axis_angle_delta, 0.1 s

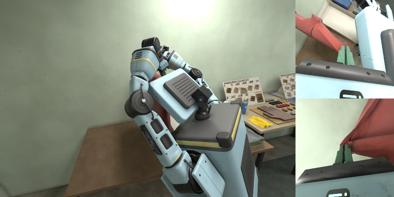R 660 -407 675, 76 -37 -54, -16 70 -70, 4. L 321 -78 681, -4 -48 -88, -90 39 -18, 3. Base. Camera -90 615 906, 57 -72 -40, -80 -59 -9

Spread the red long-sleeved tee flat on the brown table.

right position: 0.0 0.0 0.1; rotation: -0.40 -0.90 -0.16 0.1; gripper: 0.4
left position: 0.0 0.0 0.0; rotation: 0.43 0.17 0.89 0.1; gripper: 0.1
base: 0.0 0.0 0.0
